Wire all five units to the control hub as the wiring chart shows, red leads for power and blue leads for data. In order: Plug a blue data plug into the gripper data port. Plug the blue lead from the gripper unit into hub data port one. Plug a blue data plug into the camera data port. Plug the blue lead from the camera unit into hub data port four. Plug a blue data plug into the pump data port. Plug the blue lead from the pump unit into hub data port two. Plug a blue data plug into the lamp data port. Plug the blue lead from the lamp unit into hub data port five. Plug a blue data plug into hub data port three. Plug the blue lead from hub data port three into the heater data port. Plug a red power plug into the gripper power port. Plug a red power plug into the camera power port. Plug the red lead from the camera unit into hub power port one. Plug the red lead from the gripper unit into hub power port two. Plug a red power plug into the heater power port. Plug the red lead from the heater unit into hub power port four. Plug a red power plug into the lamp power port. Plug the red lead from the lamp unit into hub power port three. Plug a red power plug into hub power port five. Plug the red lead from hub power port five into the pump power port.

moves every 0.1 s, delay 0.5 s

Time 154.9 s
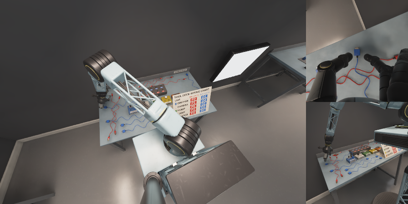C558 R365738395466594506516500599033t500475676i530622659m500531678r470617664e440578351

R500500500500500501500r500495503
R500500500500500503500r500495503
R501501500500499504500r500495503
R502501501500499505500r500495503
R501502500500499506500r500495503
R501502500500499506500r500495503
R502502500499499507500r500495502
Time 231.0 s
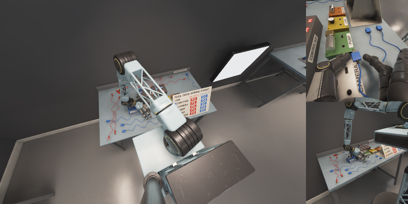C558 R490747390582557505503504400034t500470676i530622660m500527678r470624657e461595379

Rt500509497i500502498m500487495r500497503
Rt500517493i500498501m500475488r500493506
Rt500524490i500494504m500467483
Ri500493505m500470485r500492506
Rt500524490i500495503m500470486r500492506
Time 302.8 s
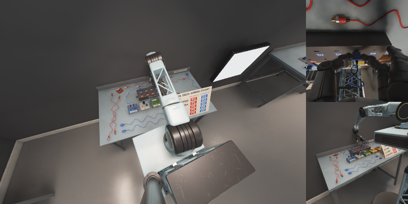C558 R509735463521584450596493527021t500476675i530594677m500520678r470594677e503612403

R500503499t500512496m500480492
R500503499t500514495m500477490
R500500500t500517494m500473488
hold
hold
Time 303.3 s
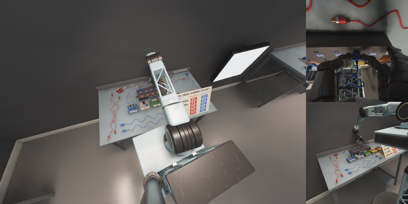C558 R509735463521584450596493527021t500476675i530594677m500520678r470594677e503612403

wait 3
Rt500513496i500496502m500480492r500497502
R500501499t500508498m500487496r500496502
Ri500498501r500498501
R500502499t500509497i500501500m500486495r500501500
R500503500t500511496i500502499m500482493r500502499
R500504500t500514495i500502499m500479491r500502499
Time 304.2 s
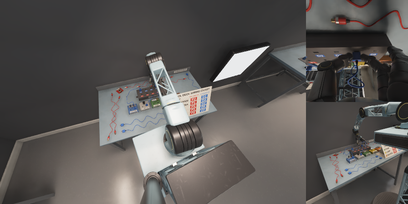C558 R509736463521584450596493527020t500476675i530595676m500519677r470594676e503613403

Rt500515494m500476489
R501504499t500517494m500473488
R501505499t500519492m500470486
hold
R501506499
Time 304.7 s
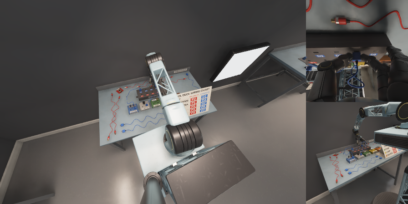C558 R509736464521584450596493527020t500476675i530593677m500520678r470593677e503613403

hold
R501506498
R501507498
R501508498
hold
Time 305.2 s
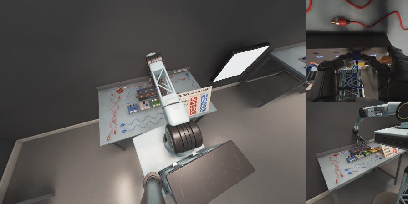C558 R509736464521584450596493527019t500477675i530594677m500519677r470594676e503614403

R501508498
R500508498
hold
R501507499
R501508499
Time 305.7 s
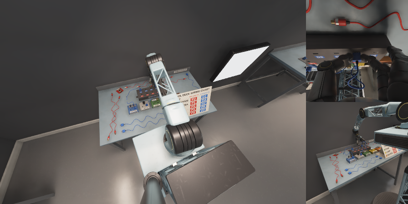C558 R509737464521584450596493528019t500477674i530594677m500520677r470594676e503614403

R501509499
hold
hold
R501507499t500520492m500467484
R501505499t500521492m500466483
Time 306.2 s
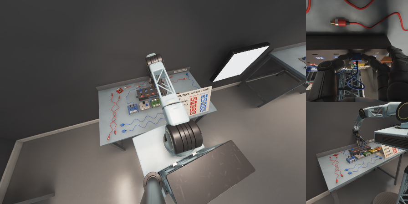C558 R509738464521584450596492528019t500477674i530594676m500519677r470594676e503615403

R501503499m500465483
R501502499t500522491
R500502499
R500502499
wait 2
R500500500
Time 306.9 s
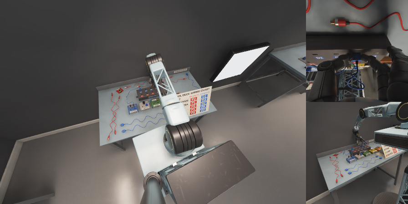C558 R509737464521584450596493528019t500477674i530594676m500519677r470594676e503615403

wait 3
Rt500514495m500478491
R500501500t500502499m500496499
R500502499t500499500m500501500
hold
Rt500499500
Rt500499500m500500499
Rt500496500m500503500
Rt500495500
Rt500495500m500503500
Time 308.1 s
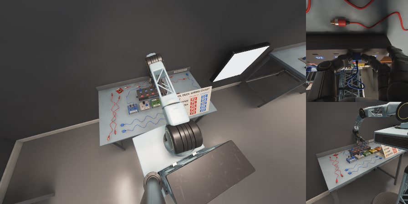C558 R509737464521584450596493528023t500475675i530594676m500521678r470594676e503614403

Rt500495501m500501500
hold
Rt500496501
R500499500
R499493501502499501500
R499485502504498502500t500499500
R498476503506498503500t500501500i500514493m500502500r500514493
R499472504507498504500t500502501i500520489r500520489
R499469504507498504500t500501501i500523485m500503501r500522487
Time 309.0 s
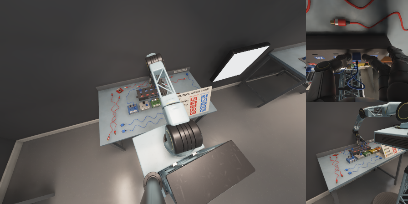C558 R509737464521584450596493528031t500471674i530594676m500525677r470594676e503614403

R499467504507498504500i500515489r500517488
R498466504506498504500i500511491r500512491
R498466504506498504500i500507494r500508494
R499467504506498503500i500505496
R499468504506498503500
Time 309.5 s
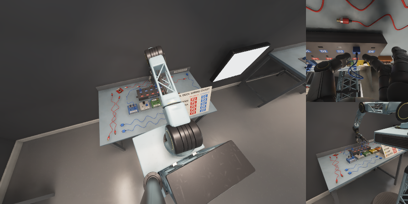C558 R508727465518589459595495530033t500470675i530609669m500526678r470608669e503600401

R499470503506498503500r500502498
R499473503505498503500
R499478503504498503500
R499486502
R500494501
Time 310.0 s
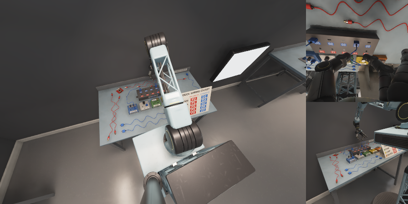C558 R507712467514594469594497533035t500470676i530623658m500528678r470623658e504579395

R500499500500500500500
R500500500
hold
R499500499500499500500
R499500496499495500500
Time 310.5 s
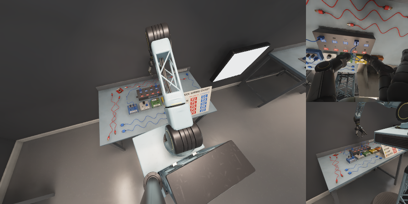C558 R506699469510597477593499536035t500470676i530625657m500528678r470623659e506566390

R500498493499491501500
R500497489498488501500
R500497486498485501500
R500498484497482501500
R500498484497481501500
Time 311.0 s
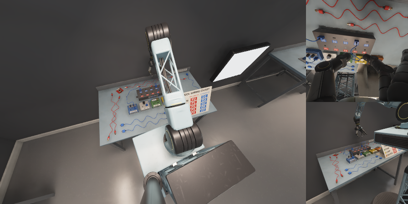C558 R506699469510597477593499537035t500470676i530625657m500528678r470623659e506565389

R500497484497481501500
R500497484497481500500
R500498484497481500500
R499498484497482501500
R500497483497482501500
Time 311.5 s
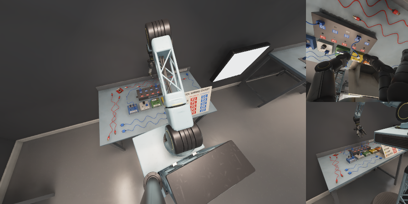C558 R506698463514596477581502558035t500470676i530625657m500528678r470623659e506561387

R501496484497481501500
R500497483497481501500e505488492
R499498483497482501500
R500497484497482501500
R499497483497481501500
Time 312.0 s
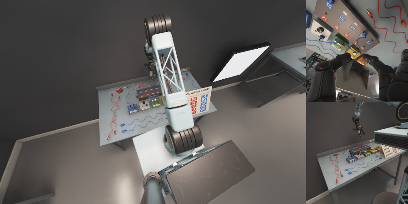C558 R506696453521595478553508584035t500470676i530624657m500528678r470623659e506555383

R499497483497481501500
R500497483497481501500
R500497484497481501500
R500498484497482501500
R500498483497482500500
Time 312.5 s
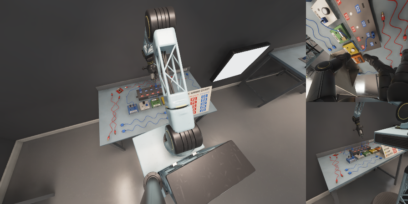C558 R506695446525595481524512596035t500470676i530624657m500528678r470623659e507548378

R501499483496482500500
R501500483496481500500
R501501483495482500500
R502503482495482500500
R503505481494482499500
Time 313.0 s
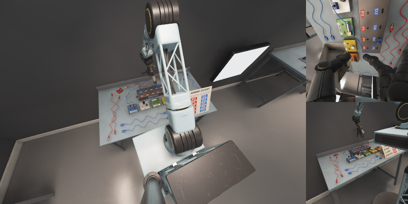C558 R506693437529595486489517598035t500470676i530624657m500528678r470623659e508541373

R504506481493482499500
R503506482493483499500
R503507482493483498500
R504507481494482498500
R504508480494482498500e501499500
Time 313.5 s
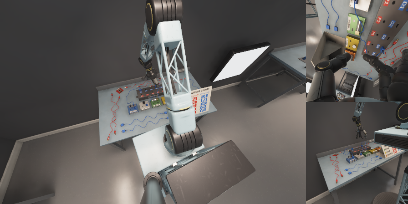C558 R507694427533594490453525585035t500470676i530624657m500528678r470623659e509537369

R504507480493482499500
R504507481493482499500
R504506484494485498500
hold
R500501498
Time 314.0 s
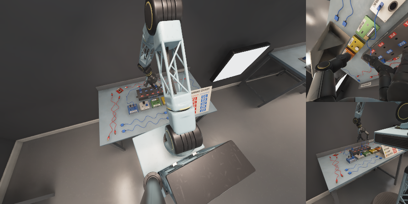C558 R509697418539592491431535564035t500470676i530624657m500528678r470623659e509536368

R500500500500500500500
hold
R500501497499497500500
R502504490496491499500
R504507483494485499500
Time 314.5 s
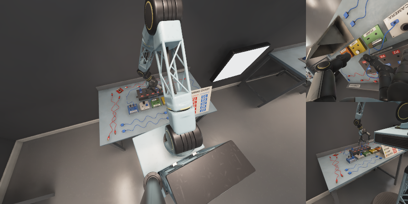C558 R511701409543590493418543539035t500470676i530624657m500528678r470623659e509536369

R504507480494482499500
R504507480494482499500
R504507481493482498500
R504508481493482498500
R504508480493482498500
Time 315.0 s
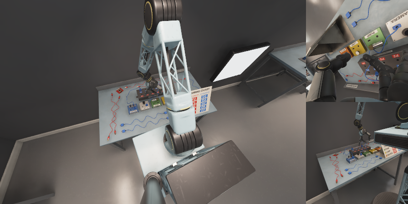C558 R511702406545589493416545530035t500470676i530624657m500528678r470623659e508536368

R504508480493483498500
R505508482493483499500
R505509483493482499500
R505509484493482498500
R505511487492483497500
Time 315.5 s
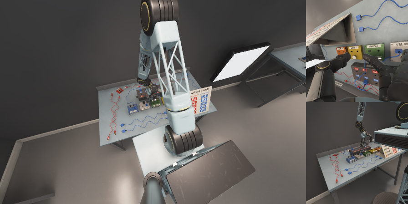C558 R513706396548588498413548494035t500470676i530624657m500528678r470623659e505536367

R506513490491484497500
R507515493491484497500
R508516494491484496500
R507516495491484496500e495518514
R507517496490484496500
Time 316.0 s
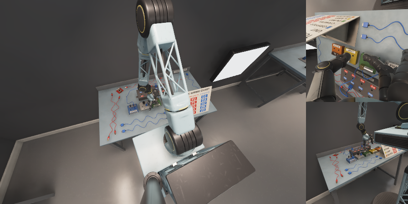C558 R516711387551586503422548460035t500470676i530624657m500528678r470623659e501538368

R509517496490484496500
R508517495491484496500
R507517495491484496500
R507517496491484496500
R508517496490484496500
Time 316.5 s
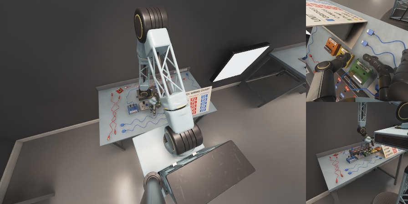C558 R520719384556583504441543431035t500470676i530624657m500528678r470623659e498546374

R508517495490484496500
R508516495491484496500
R508517495491484496500
R507517495491484496500
R507517496490484496500e493521508
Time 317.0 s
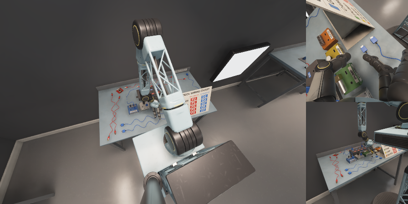C558 R524728381560580507468531410035t500470676i530624657m500528678r470623659e493557380

R507516496490485496500
R507516496491486497500
R506514496493487497500
R505511497494490498500
R503507498496493499500
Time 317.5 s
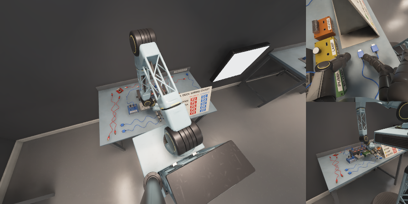C558 R529737379564576511499515401035t500470676i530624657m500528678r470623659e487568384

R502503499
hold
hold
R501503500500500500500
R502506500500499500500
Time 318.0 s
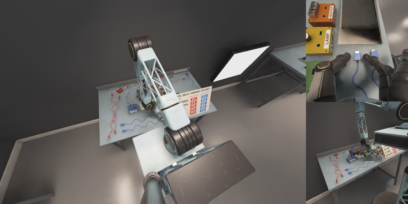C558 R532744377565575515522500402035t500470676i530624657m500528678r470623659e484578387

R501509499
R501511499500499500500
R502512498500498500500
R502511498
R501510498500499500500
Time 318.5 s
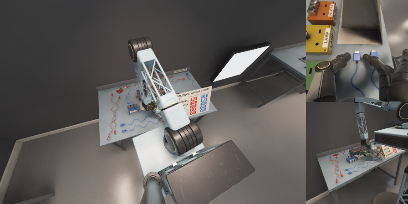C558 R532745377564575515524499403035t500470676i530624657m500528678r470623659e483580388

R500508499500499500500
R500504500
Rr500502498
hold
Rr500502498
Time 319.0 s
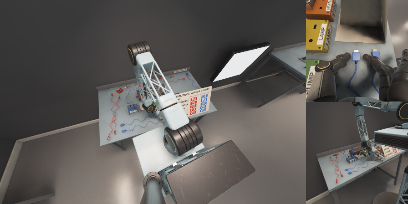C558 R533752376564575517526499403035t500470676i530624657m500528678r470623659e481586389

Rr500503497
R500502500
R500503500
R500500500r500504496
Rt500499501
hold
Rr500504495
Rr500503496
Rr500503497
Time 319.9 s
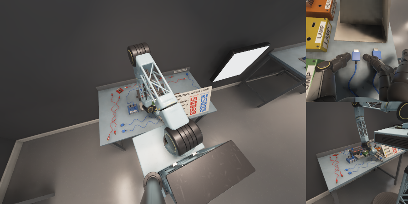C558 R533753376564575518527500404034t500470676i530624657m500528678r470623658e480589389

Rr500502498
Rr500503497
Rt500500499r500504496
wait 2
Rt500504500m500496500r500502498
Rm500494500
hold
Rt500504500m500494499
Rt500505500m500494499r500502498
Rm500495500
Rt500501500m500498500
Rt500503499i500497503m500494498r500500499
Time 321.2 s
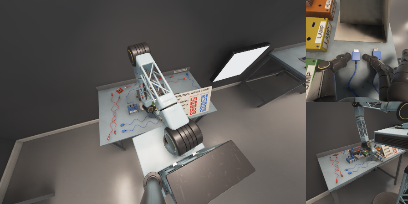C558 R533753376564575517527499404030t500472676i530624657m500525678r470623658e480588389

Rt500506498i500493506m500489496r500496503
Rt500507497i500493506m500488495r500492506
Rt500509497i500492506m500488495r500491507
Ri500492506m500488496r500491507
Ri500492506m500489496r500492506
Ri500492505
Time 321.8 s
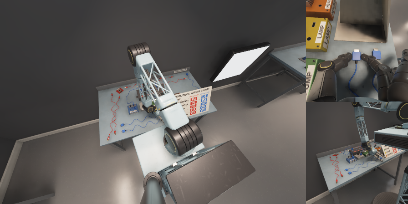C558 R533753376564575517527499404022t500474676i530624657m500520679r470622659e480588389

Ri500492505r500493505
R500497502503501500500t500507498i500492505m500490497r500493505
R500491502503502500500i500492505m500491497
R500483502502503500500t500506498i500492504
R499477502502505500500i500495502m500492497
